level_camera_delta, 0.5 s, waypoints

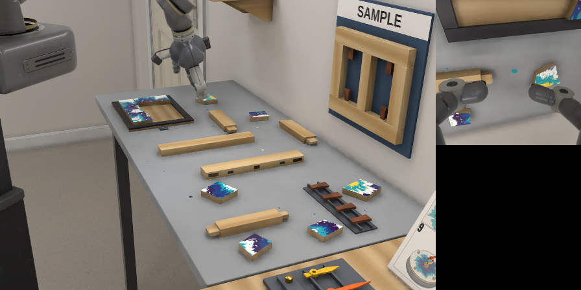R -59 459 1454, 18 94 28, -30 -22 93, 46, tips 0 -35 158, 30 124 157, 0 34 160, -30 125 157. Base. Camera 1355, 0 40 92, 100 0 0

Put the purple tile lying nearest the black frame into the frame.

R672526459492510497500t500500500i500500500m500500500r500500500 B500500500
